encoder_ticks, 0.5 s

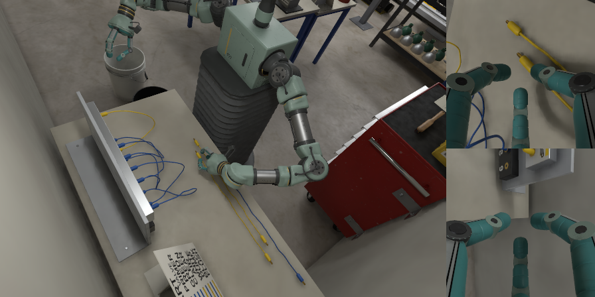R joints 63 56 -40 120 101 -88 100, 544 -214 294, 59 47 -66, 80 -45 40, 26, tips 0 -21 147, 18 11 146, -18 11 146. L joints 29 69 -49 109 135 -67 2, 368 235 52, -2 -78 -63, -86 33 -39, 26, tips 0 21 147, 18 -11 147, -18 -10 147. Torso joints 362. Base. Camera 787 646 1018, -44 -35 -83, -81 55 20
2767,2688,1596,3411,3199,1050,3188,26,0,-21,147,18,11,146,-18,11,146,2380,2838,1487,3293,3586,1284,2073,26,0,21,147,18,-11,147,-18,-10,147,362,0,0,2048

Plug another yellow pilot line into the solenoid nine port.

2767,2688,1596,3412,3199,1050,3188,27,0,-21,147,18,10,146,-18,10,147,2361,2780,1466,3283,3508,1325,2081,26,0,21,147,18,-10,147,-17,-10,147,362,0,0,2048
